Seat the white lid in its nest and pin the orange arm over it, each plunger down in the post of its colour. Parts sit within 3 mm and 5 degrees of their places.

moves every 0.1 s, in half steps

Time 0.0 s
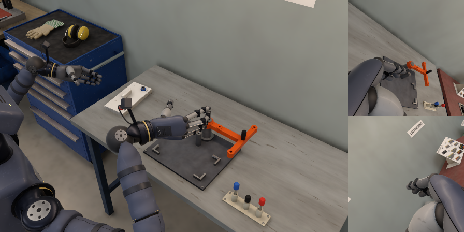C541 R507658442549510587587489452096t515488623i521606624m504606625r487607622l472604602e483701350 L411699536576515437443470424096t515512623i521394624m504394625r487393622l472396602e306744537

hold
B505500504
B518500515
B534501528
R510506513 L507506511 B545502538
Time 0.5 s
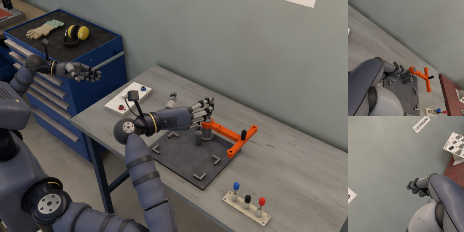C541 R512657455544510589590489457096t515488623i521606624m504606625r487607622l472604602e491701360 L411698544580515441447470420096t515512623i521394624m504394625r487393622l472396602e306744540

B548502540
B543501534
B530501523
hold
L493492487
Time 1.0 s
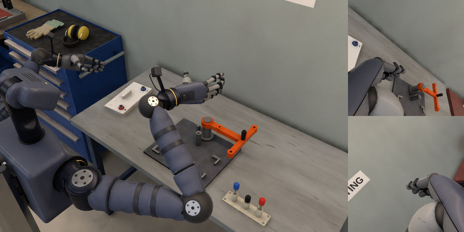C541 R521658482535511593593489466096t515488623i521606624m504606625r487607622l472604602e510701386 L412700561584515448454469417096t515512623i521394624m504394625r487393622l472396602e307744546

hold
L500498497
hold
R504502507
hold
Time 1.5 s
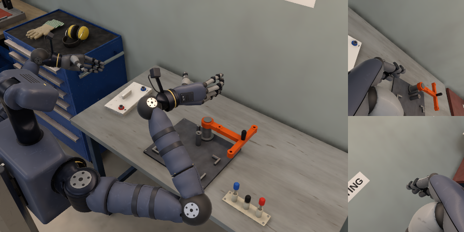C541 R521658481536510593593489465096t515488623i521606624m504606625r487607622l472604602e509701385 L412699561584515448454469416096t515512623i521394624m504394625r487393622l472396602e307744546

hold
hold
hold
hold
hold
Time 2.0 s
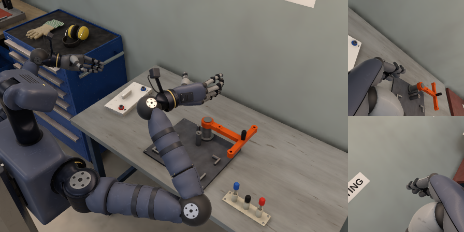C541 R520658480536510593593489465096t515488623i521606624m504606625r487607622l472604602e509701385 L412699560584515448454469416096t515512623i521394624m504394625r487393622l472396602e307744546

Ri501500500r500489501l500498501
Ri502500500m501500500r500458494l502476507
Ri502500500m502500500r502437467l506446496
Rm502500500r503450448l507439468
Rl505462455
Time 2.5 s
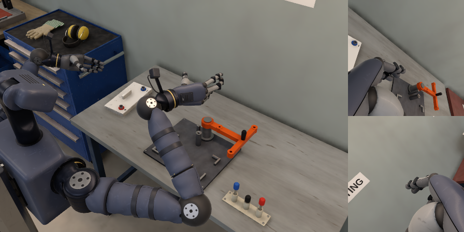C541 R520658480536510593593489465096t515488623i523606624m506606625r489543590l477549597e509701385 L412699560584515448454470416096t515512623i521394624m504394625r487393622l472396602e307744546

Rl501489465
Rl500500486
Rr500501495l501500495
Rl501501497
Rl500501497 Li501500500r500511501l500502501
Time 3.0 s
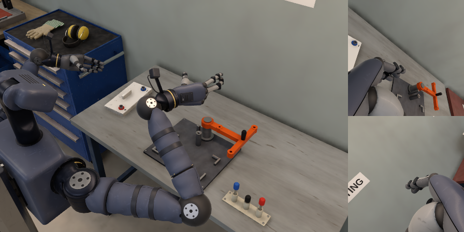C541 R520658480536510593593489465096t515488623i523606624m506606625r490540567l479538561e509701385 L412699560584515448454470416096t515512623i521394624m504394625r487393622l472396602e307744546

Rr500500499l500501499 Li502500500m501500500r500542494l502524507
Li502500500m502500500r502563467l506554496
Lr503550448l507561468
Ll505538455
Ll501511465
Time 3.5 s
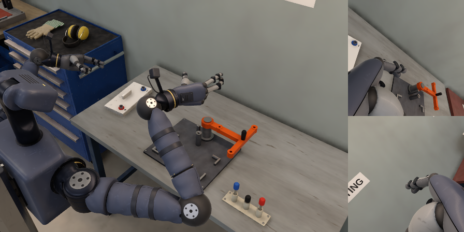C541 R520658480536510593593489465096t515488623i523606624m506606625r490541566l479539560e509701385 L412699560584515448454470416096t515512623i523394624m506394625r490460572l479463570e307744546

Ll500500486
Rt500501500i500498501m500499500 Lt500499500i500502501m500501500r500500495l500499494
R517502498503496506500t500509501i500488501m500491500 L503508509501496504500t500491501i500512501m500509500
R543506496505490512500t500512501i500486501m500488500 L505524520501488510500t500489501i500514501m500512500
R567512492511486517500t500514501i501489500m500488500 L510538531501480516500t500485501i501511500m500512500
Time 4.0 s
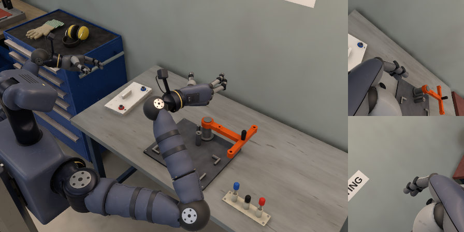C541 R526658480531510595595495470082t515497624i523592626m506596625r490541566l479539560e508702382 L412703563586519453461468414082t515503624i523408626m506404625r490460566l478461560e306743546

R584516490513482523500t500510501i501490500m500488500 L514546539501474521500t500487500i501510499m500512500
R594518489516480526500t500507500i500489500m500488500 L514548544502472523500t500487500i500511500m500512500
R595518491516478526500t500505500i500489500m500488500 L513552546501472524500t500486500i500512500m500512500
R588522492518480525500t500507500i500489500m500488500 L513552546501472524500t500488500i500511500m500512500
R582526492522482523500t500510500i500493500m500488500 L514550544502470526500i500505500m501507500
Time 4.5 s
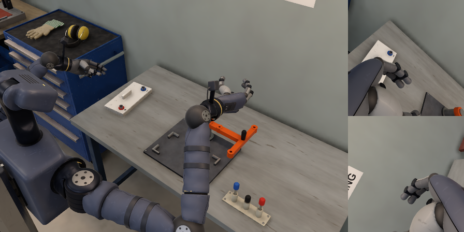C541 R548663478512500599597521489052t515510625i524576626m506578625r490541566l479539560e504706371 L416717576589539476491463407044t515482624i524424625m506422625r490460566l478461560e305736549

R575530490525482521500t500510500i500494500m500495500 L515548543503470524500t500498500i500504500m501505500
R573532490526484519500t500510500i500496500m500496500 L517548542502472523500t500502500i500501500m500501500
R565534494529486519500t500504499i500495499m500496499l500500499 L516548540501472524500t501491498i499506499m500506498r500499498l500499499
R559538499529488519500t501518496i499489498m500488497r500500497l500500498 L514548542501472524500t500498500i500501500m500502500r500499500
R555544503531490518500t500502500i500499500m500499500r500499500l500500499 L515550543502472523500t500490498i500505499m500505499r500500499
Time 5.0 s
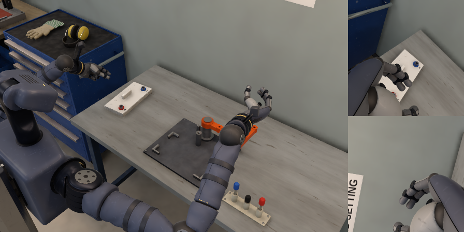C541 R566671476500475597592538510024t515527623i523566624m506566624r490540565l479539559e503710368 L420730588582557499522466409034t516477624i523428625m507428625r490459565l478460559e317737554

R551546507531492518500t501514497i499495499m500495499r500500499l500500499 L515550543503472524500t499503501i500498501m500499501r500500501l501500501
R546550512531496518500t499494502i500506501m500506502r500500501l500500501 L517548542502470526500
R540554517530498521500 L517548542501470524500
R535558522530498521500i501505501e510522526 L518550543502472523500i500499500
R529558528530500521500t500497500e510524529 L517552544502472523500
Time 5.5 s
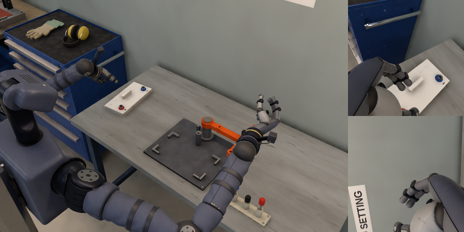C541 R577684480504449586584549525033t515523625i524571626m506571626r490540566l479539559e505716373 L424744600565574519552476418037t515479624i523427626m507427625r490459566l479461560e333740558

R522556529528500521500e509520530 L515550543502472523500
R514552533526500519500e510498526 L516546540501474521500
R513546532525502518500 L516544540502476520500
R506546536526504519500 L518552546501476521500
R504554543526504522500 L519560553502474523500
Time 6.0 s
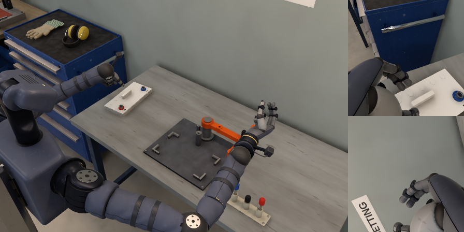C541 R580697489516431571575556537034t515523624i524571626m506571626r490540566l479539559e508719381 L428758613543584532573489432038t515479625i523427626m507427625r490459566l479461560e350741559

R503550547527506524500 L521566554502474520500
R500544550527506524500 L519562550502478517500
R497538549526506522500 L514546539501484513500
R493530545525506521500 L506528524501490510500
R492522535519506518500 L502512511
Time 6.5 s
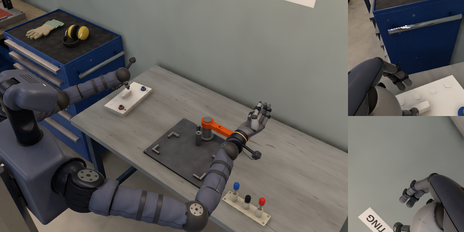C541 R581707501534422552565560547034t515523624i524571626m506571626r490540566l479539559e509726395 L431770623526589539583500444038t515479625i523427626m507427625r490459566l479461560e367740556

R494514522511504512500
R497506508
R499502501501500501500
hold
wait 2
R500498500
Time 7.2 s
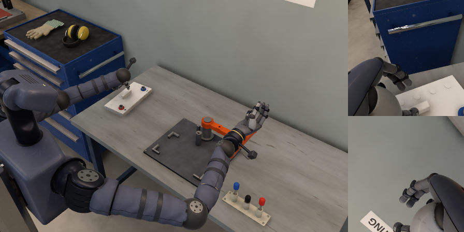C541 R580709503538421549563560548034t515523624i524571626m506571626r490540566l479539559e509728399 L431771623526588539583500444038t515479625i523427626m507427625r490459566l479461560e367740556

hold
R500496500
hold
hold
L500502500
L501516501
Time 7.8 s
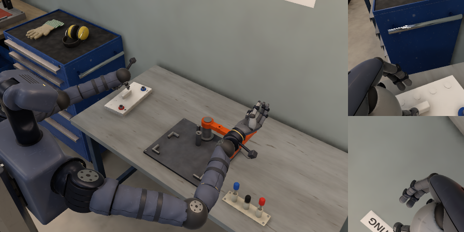C541 R581708503537421549563560548034t515523624i524571626m506571626r490540566l479539559e509728399 L431771623526588539583500444038t515479625i523427626m507427625r490459566l479461560e367740556

L503532500500498500500
L503540500e503508494
L501540501
L499532501
R499500499 L499526499
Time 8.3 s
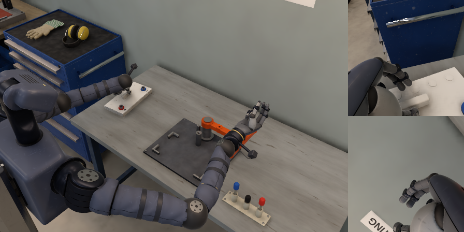C541 R581708503538421549563560548034t515523624i524571626m506571626r490540566l479539559e509728399 L431780624525588539584500445038t515479625i523427626m507427625r490459566l479461560e368743555

L500514500
hold
hold
hold
Lt500494500i500506500m500505500
hold
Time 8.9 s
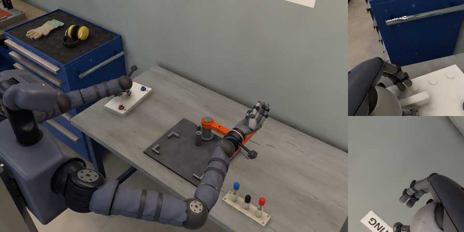C541 R580708503537421549563560548034t515523624i524571626m506571626r490540566l479539559e509728399 L431782624526588539584500445032t515477625i523430626m506430625r490459566l479461560e368744554

Lt500494500i500506500m500505500
Lt501500500i500506500m500505500
Lt500501500i500506500m500505500
Li500506500m500505500
Li500506500m500505500
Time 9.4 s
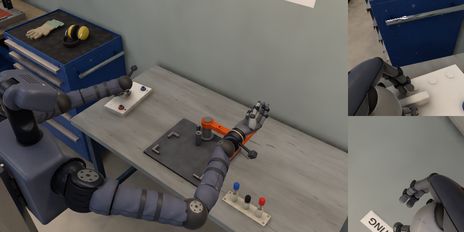C541 R580708503537421549563560548034t515523624i524571626m506571626r490540566l479539559e509728399 L431782624526588539584500445023t515476625i523439626m506437625r490459566l479461560e369744554

Li500506500m500505500
Li500506500m500505500
Li500507500m500505500
Li500506500m500505500
Lm500505500
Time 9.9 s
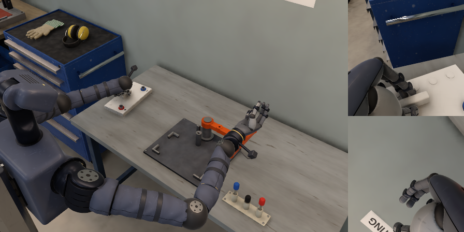C541 R580708503537421549563560548034t515523624i524571626m506571626r490540566l479539559e509728399 L431782624526588539584500445015t515476625i524448626m506445626r490459566l479461560e368744554

Lt500496500i500503499m500501500
Lt502479495i497511496m499507496r500500498l500500498
Lt504463486i495518491m498514491r500500497
Lt506455477i493524487m498519488l500500497
R499500501503500506500 Li493525487r500500497
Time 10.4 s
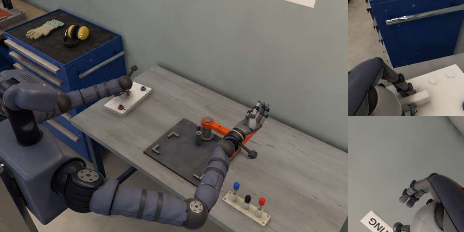C541 R581708503538421549563561548034t515523624i524571626m506571626r490540566l479539559e509728399 L431782624525588539584500445007t515471624i524449626m508449624r490460563l479460557e369744554

R494504503505502514500 Lt506455477i492526486m496519488r500500497l501500498
R491508505505502523500 Lm497520488r500500497l501499498
R490512507506504530500 Lr500500497l500499498
R490512507510504534500
R490514507509504536500 Lr500500497l500500498
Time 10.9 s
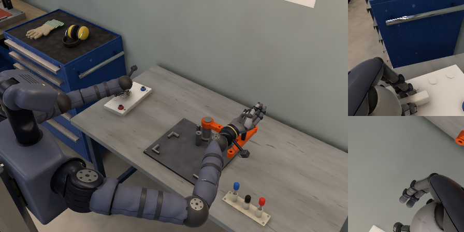C541 R579712504558430542548571551034t515523624i524571626m506571626r490540566l479539559e510726399 L431782624525588539584500445007t515471624i524449626m506449624r490460559l479459554e369744554

R491512505509504536500 L501486499500504500500
R491510505509506536500 L500460497500508500500r500499498l500499498
R490510507509504536500 L505438487500514497500
R490508507509504536500 L515428469500522497500
R490508504509504536500 L529442443499530499500t509455477i492524487r499499499l500499499e474490510
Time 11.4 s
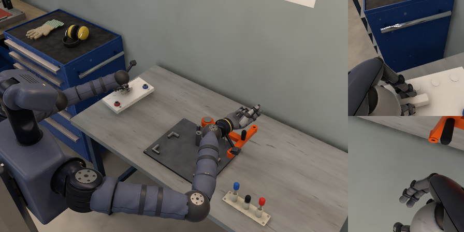C541 R578715506579450535525579556034t515523624i524571626m506571626r490540566l479539559e511722401 L434770619531588535576499435007t511471624i524451625m506448625r491459557l478458552e365742556

R493508504509504536500 L539466422499534499500
R493508504509504536500 L548490408496536498500
R494508505510506534500 L553498404496536498500t513455477i492521488m498522485r500499499
R494508505510506534500 L553496404497536497500t513457477i494515491m497525482e500512494
R494508505510504537500 L551496406497538497500e503510494
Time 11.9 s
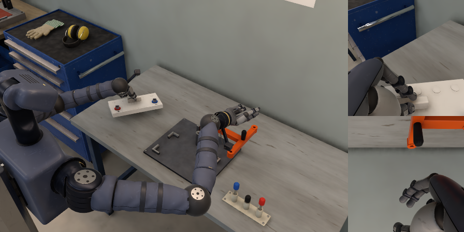C541 R577719507593475528502578562034t515523624i524571626m506571626r490540566l479539559e512719404 L447767594542588522550497414003t511469624i523456624m507446626r490457556l478458551e362744555

R493506504509504536500 L550496407496538498500e507510493
R493504504509504536500 L550496410497538500500e513508493
R494508505509504536500 L550496413497538500500e516506493
R496506504509504536500 L548496414496538498500t512458478m497526481e516506493
R496506504509504536500 L547498415496538498500e517506492
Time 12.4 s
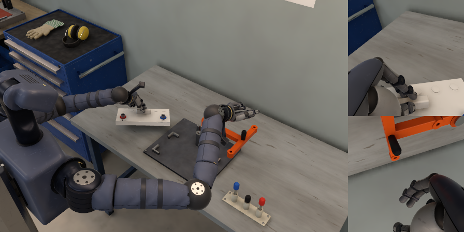C541 R575722508597505524480570568034t515523624i524571626m506571626r490540566l479539559e512716408 L461767570547588504518495402004t513469624i524455624m507446626r490457556l478458551e365746554

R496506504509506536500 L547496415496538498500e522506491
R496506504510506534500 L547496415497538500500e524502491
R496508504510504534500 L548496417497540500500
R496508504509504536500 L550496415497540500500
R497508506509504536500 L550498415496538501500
